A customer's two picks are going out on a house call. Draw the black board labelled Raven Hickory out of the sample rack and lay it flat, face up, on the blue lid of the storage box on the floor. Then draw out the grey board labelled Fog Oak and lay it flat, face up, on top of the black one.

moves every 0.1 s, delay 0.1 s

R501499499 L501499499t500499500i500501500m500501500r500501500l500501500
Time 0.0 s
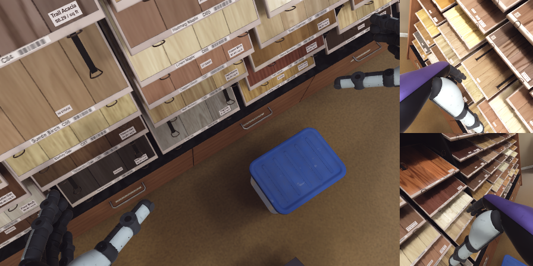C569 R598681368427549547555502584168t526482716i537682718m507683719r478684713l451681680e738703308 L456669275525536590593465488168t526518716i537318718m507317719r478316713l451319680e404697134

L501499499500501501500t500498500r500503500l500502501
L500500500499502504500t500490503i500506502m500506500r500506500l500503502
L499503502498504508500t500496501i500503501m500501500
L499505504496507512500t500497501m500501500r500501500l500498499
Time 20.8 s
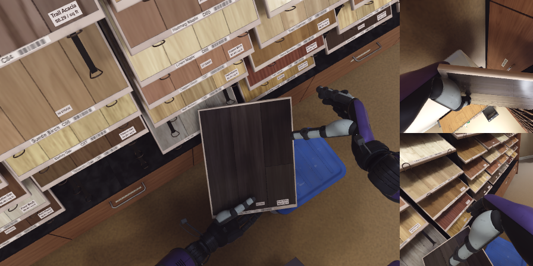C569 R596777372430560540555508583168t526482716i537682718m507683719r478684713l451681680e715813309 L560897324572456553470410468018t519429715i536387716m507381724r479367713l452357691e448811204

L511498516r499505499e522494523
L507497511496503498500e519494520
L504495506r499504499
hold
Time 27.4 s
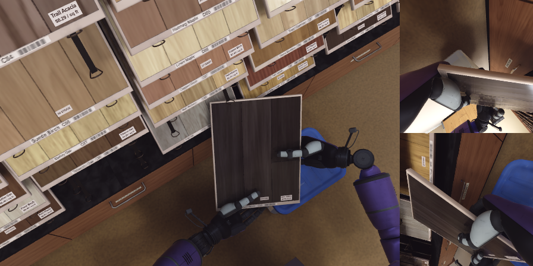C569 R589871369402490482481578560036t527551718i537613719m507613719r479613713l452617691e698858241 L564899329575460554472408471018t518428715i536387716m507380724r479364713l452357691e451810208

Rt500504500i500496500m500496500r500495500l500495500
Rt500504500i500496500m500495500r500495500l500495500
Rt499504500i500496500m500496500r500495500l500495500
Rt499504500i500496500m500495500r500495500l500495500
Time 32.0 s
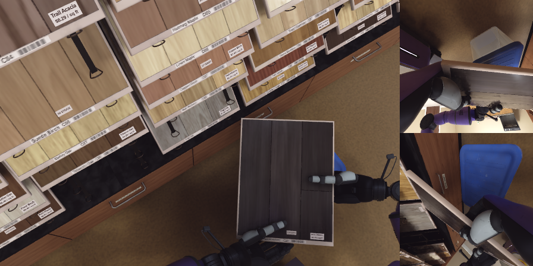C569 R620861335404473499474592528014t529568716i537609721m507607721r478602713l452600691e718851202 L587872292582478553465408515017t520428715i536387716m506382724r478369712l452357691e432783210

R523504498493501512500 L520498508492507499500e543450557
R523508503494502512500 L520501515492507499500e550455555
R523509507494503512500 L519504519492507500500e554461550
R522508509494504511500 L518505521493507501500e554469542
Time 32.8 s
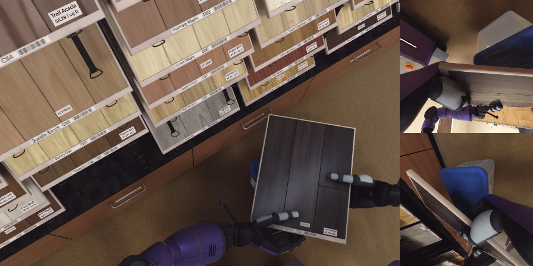C569 R641873341406471518473595515015t529568715i537610721m507608721r478602713l452600691e720849199 L602875302590488541471412537017t520428715i536387716m506382724r478369713l452357691e461759238

R498488501 L504500504498500500500e514503506
L502500502498500500500e510505504
hold
hold
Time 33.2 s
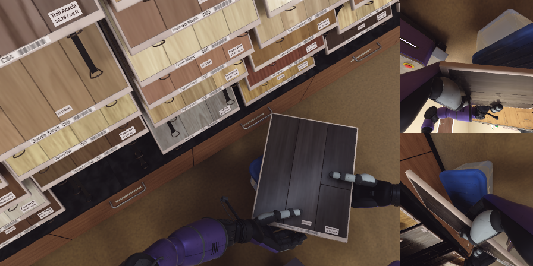C569 R642873342406471519474595514015t529568715i537610721m507608721r478602713l452600691e721848199 L602875303590489541472412538017t520429715i536387716m507383724r478369713l452357691e462759239

L501501501t507482494m500515495
Lt502494498m500506498r500501500
Lt500501500i500499500m500499500r500499500l500499500
Rr501495498 Lt501502500i500498500m500498500r500498500l500497500
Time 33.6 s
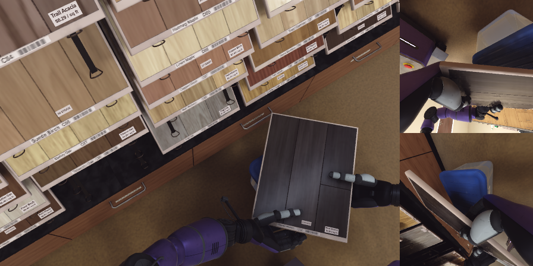C569 R642872342406471519473595514015t529568715i537610721m507608721r478602713l452600691e721849199 L602875303590489541472412538020t519430716i536387716m507382724r478369713l452357691e462759239

Lt501502500i500496500m500497500r500496500l500496500
Lt501503500i500495501m500496500r500495500l500496500
Lt504523501i500485502m500493498r500489500l500489500
Lt508529501i500476502m500488496r500482500l500483497
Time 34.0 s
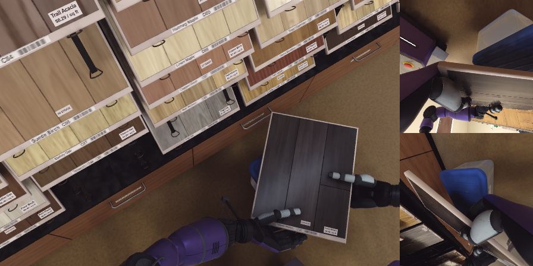C569 R641872342407470519472595515015t529568715i537610721m507608721r478603713l452600691e720849199 L603875304590489542471413539036t521440716i536379718m507377723r478361713l451348692e463759239

Lt509539500i500471501m500485496r500478500l500481494
Lt506548497i500471501m500482498r500477500l500482492
Lt504544496i500480501m500483500r500483500l500486493
Lt501531496i500492500r500493500l500494497
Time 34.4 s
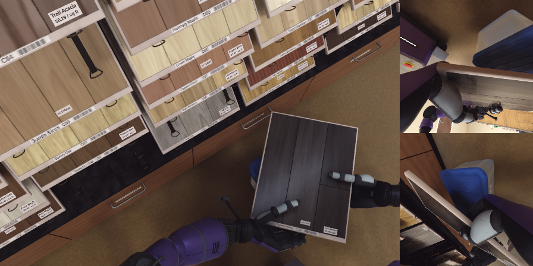C569 R641871342407469519472595515015t529568715i537610721m507608721r478603713l452600691e720849199 L603875304590489542471413539124t530498715i536341720m507355719r478332713l451324683e463759239

Lt503516498i500501500r500501500l499500500
Lt501501500i500505500r500505500l499501501
Lt498493501i500506500r500506500l500504502
L500499499t496488502i500506500r500506500l501505502
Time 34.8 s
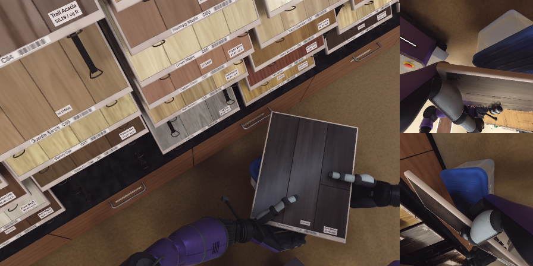C569 R641871342407469519472595515015t529568715i537610721m507608721r478603713l452600691e720849199 L603875304590489542471413540134t531508713i536345720m506350720r478336713l451327684e463759239

Lt495488501i500506499r500506500l500504502
Lt496490501i500504500r500506500l499502501
Lt497493500r500506500l499501501
Lt498494500r500506500l500504502
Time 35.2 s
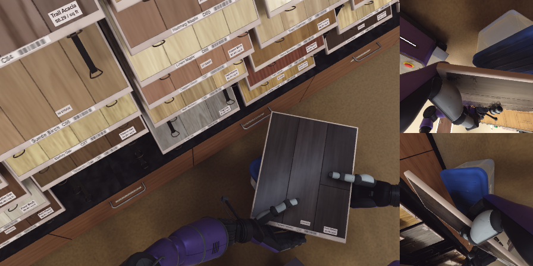C569 R641871342407469519472595515015t529568715i537610721m507608721r478603713l452600691e720849199 L602875304590489542471413540117t526494715i536350719m506350720r478344713l451333687e463759239

Lt499495501r500506500l500505502
Lt500495501l500505502
Lt501500502i500504500m501504500r500503500l500501500
Lt501493502i500503500m501502499r500506500l500508502
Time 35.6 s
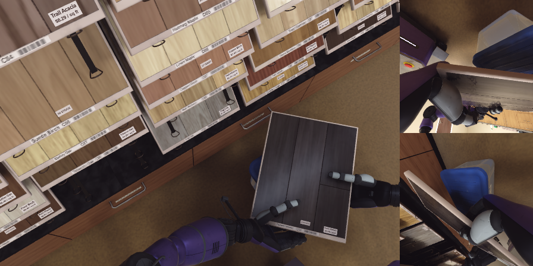C569 R641871342407469519472595515015t529568715i537610721m507608721r478603713l452600691e720849199 L602875304590489542471413540111t525489716i536352720m507351720r478350713l452339689e463759239

Lt502485501i500507500m500504499l500513502
Lt502477500i500509500m500504499
Lt501486500i500506500m500503500
Lt499509501i500496500m500499501r500499500l500499500
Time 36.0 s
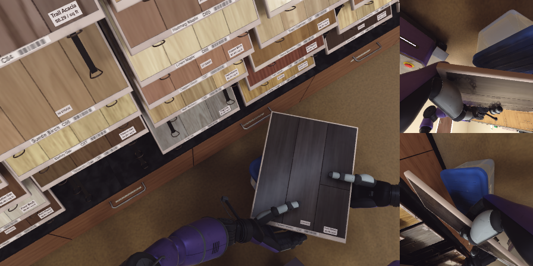C569 R641871342407469519472595515015t528568715i537610721m507608721r478603713l452600691e720849199 L603875304590489542471413540084t527468717i536361720m507356719r478355713l452352691e463759239

Lt499517500l500498500
Lt499516500
Lt500509499
hold
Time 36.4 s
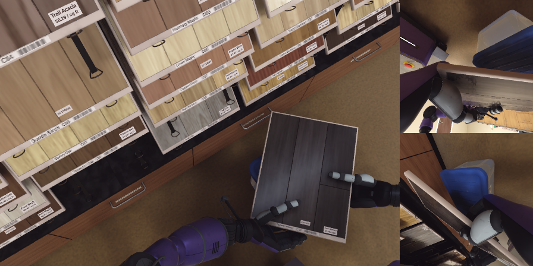C569 R641871342407469519472595515015t529568715i537610721m507608721r478603713l452600691e720849199 L602875304590489542471413540106t526487718i536355720m507354720r478354713l452350691e463759239

L500499499t500505500i500495500m500496500r500495500l500496500
L498499498t500503500
R499495499 L494499496501500500500t501501500e494509495
R501496498500500508500 L487498492502499501500t501498500e481512489
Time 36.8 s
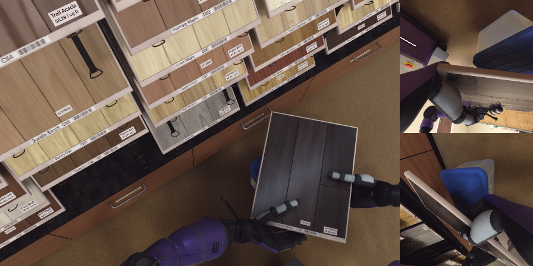C569 R641871341407469519472595515015t529568715i537610721m507608721r478603713l452600691e720849199 L601875303590490542472412539115t526491717i536350720m507351720r478349713l451346691e461759238

R503497497500501510500 L480498487503499501500e475511485
R507498495500503510500 L473498482504498501500t500497500
R511498493501506509500e495499486 L468497480505498502500t500497500
R516500490500509509500e503493478 L465497478504498502500t500497500
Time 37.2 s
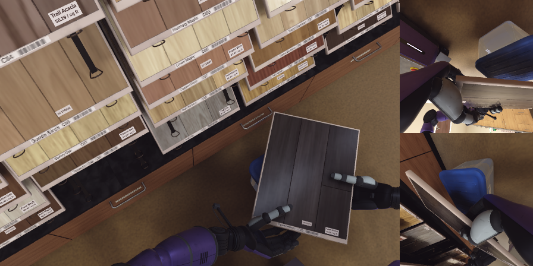C569 R644872340409466523469594516015t529568715i537610721m507608721r478602713l452600691e720848194 L590875296589491545475409533112t526488717i536350720m507350720r478349713l451346691e446761229

R519503489500511509500e502492473 L465497478504497502500r500501500l500501500e467504475
R519504488501511508500e499492472 L466496479505497502500t500495501i500502500m500502500e467505472
R518506488500511508500e497492474 L467495480505497502500i500503500m500503500r500503500l500502500e467507469
R516510488501511507500e494494477 L467490484506497502500t500496500i500501500m500501500e468506467
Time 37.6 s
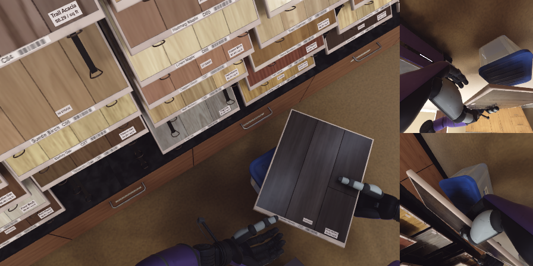C569 R653876336415463539469593520015t529568715i537610721m507608721r478602713l452600691e724841180 L574874288587494549479406525105t527484718i536352720m507352720r478351713l452348691e428762214

R514513489501511507500e492496479 L468486488507496503500t500492499i500503500m500502499r500503500l500503500e468507464
R511517490501511507500e494496483 L469481492508495504500t500500499i500501500
R509520490502510506500e495497487 L471476494509495505500t500495500i500505500m500504500r500503500l500503500
R508523490502510505500e494498490 L471475494509494505500t499501501i500503500e472519448
